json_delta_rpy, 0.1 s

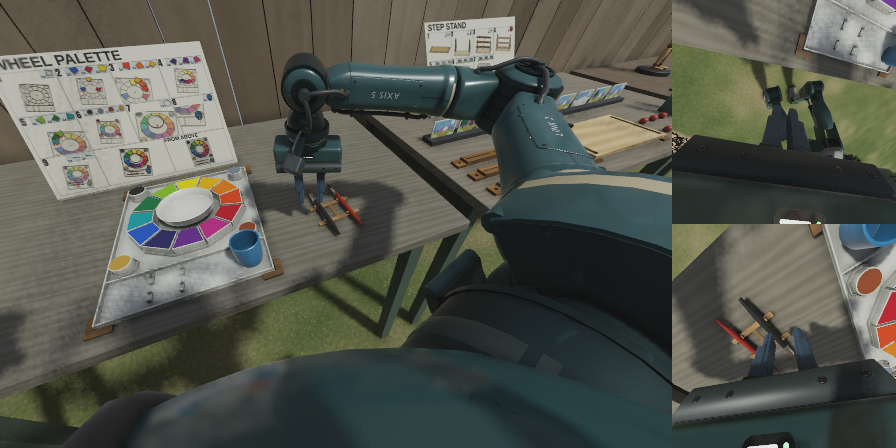R 427 -256 72, 7 -1 -100, 57 82 4, 26. L 376 223 133, -8 -28 -96, -27 -92 29, 9. Base. Head -39 46. Camera 92 -51 390, 54 -44 -72, -63 -78 0

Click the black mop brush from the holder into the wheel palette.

{"right": {"position": {"x": 1.0, "y": -3.3, "z": -3.1}, "rotation": {"roll": 0.0, "pitch": 0.8, "yaw": 4.0}}, "left": {"grip": 0.09}}
